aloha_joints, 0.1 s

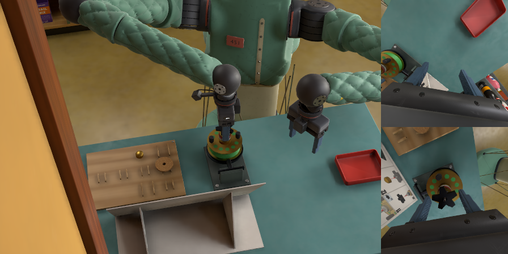R joints 130 31 -113 116 -59 76 152, 624 -27 151, 0 0 -100, -98 -20 0, 68. L joints 107 49 -83 110 107 -104 25, 689 214 203, 0 0 -100, 62 79 0, 75. Torso joints 455. Camera 1808 104 1514, -65 -13 -75, -16 99 -4
[1.871, 0.858, -1.452, 1.917, 1.876, -1.819, 0.445, 0.68, 2.273, 0.536, -1.975, 2.017, -1.034, 1.331, 2.657, 0.62, 0.455]

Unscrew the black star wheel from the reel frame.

[1.871, 0.858, -1.452, 1.917, 1.876, -1.819, 0.445, 0.68, 2.273, 0.534, -1.974, 2.016, -1.032, 1.333, 2.657, 0.25, 0.455]
